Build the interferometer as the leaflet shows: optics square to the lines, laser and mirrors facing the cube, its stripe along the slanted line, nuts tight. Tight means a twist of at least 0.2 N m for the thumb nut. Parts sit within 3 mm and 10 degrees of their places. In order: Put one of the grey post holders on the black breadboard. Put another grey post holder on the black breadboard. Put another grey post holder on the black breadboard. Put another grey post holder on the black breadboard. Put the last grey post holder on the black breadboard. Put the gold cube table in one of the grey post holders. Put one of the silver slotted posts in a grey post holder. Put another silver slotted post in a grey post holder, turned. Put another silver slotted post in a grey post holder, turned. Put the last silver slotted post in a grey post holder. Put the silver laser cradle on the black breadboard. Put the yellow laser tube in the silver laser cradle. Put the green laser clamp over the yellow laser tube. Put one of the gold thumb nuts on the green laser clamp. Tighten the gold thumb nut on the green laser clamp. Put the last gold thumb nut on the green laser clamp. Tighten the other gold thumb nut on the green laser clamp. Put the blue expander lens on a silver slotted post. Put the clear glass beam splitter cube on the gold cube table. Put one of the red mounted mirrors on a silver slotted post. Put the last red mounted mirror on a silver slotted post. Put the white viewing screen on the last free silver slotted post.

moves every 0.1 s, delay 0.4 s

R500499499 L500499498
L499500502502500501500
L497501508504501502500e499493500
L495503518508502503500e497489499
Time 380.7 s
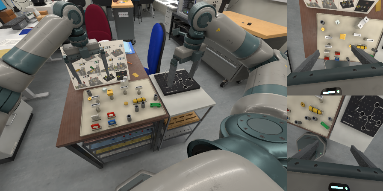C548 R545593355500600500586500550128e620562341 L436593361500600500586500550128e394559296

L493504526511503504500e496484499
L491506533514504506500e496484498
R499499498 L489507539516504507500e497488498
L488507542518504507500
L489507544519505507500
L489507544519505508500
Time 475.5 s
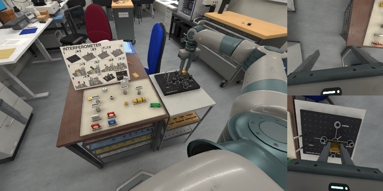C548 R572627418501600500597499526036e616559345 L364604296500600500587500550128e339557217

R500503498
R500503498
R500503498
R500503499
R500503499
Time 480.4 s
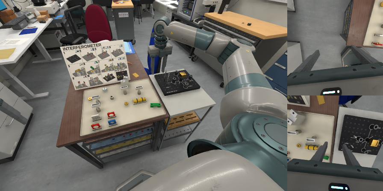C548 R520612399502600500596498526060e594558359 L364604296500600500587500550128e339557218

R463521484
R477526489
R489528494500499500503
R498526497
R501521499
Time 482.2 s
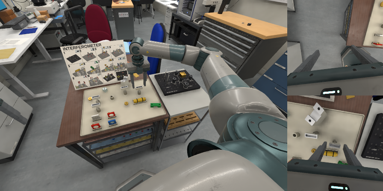C548 R492631387501600500596499528067e574569365 L364604296500600500587500550128e339557217

R499509497
R500511498
R500510499
R500509499e499501500
hold
hold
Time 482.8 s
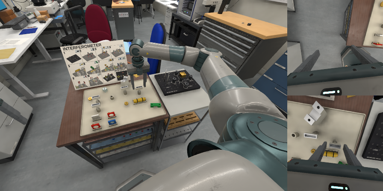C548 R492633387501600500596499528067e574570365 L364604296500600500587500550128e339557217

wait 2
R501499499500500500460
R501499499500500500460
R501499499500500500460
R500499499500500500490
R500499499500500500490
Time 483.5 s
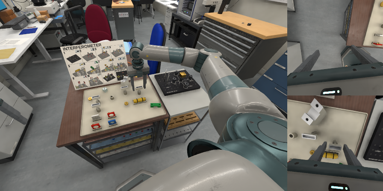C548 R492637387501600500596499528067e574570365 L364604296500600500587500550128e339557217

R500499499500500500490
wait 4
R501492500
R501483499
R501469499
R501459499
R504452502
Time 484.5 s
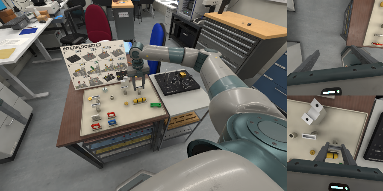C548 R492637387501600500596499528048e574570365 L364604296500600500587500550128e339557217

R509451505500500500500
R519456511
R529463517
R538470523
R543474527
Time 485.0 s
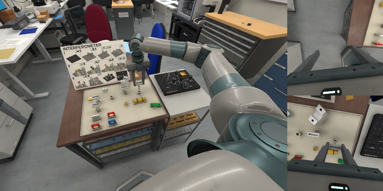C548 R492624387501600500596499528048e574565365 L364604296500600500587500550128e339557217

R545476530
R546477531
R546478531
R545479531
R546483530
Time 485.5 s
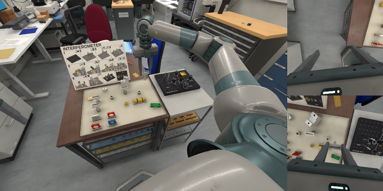C548 R504609395500600500596500528048e582557364 L364604296500600500587500550128e339557217

R547488531
R548493531
R548496531
R549500531
R548502530
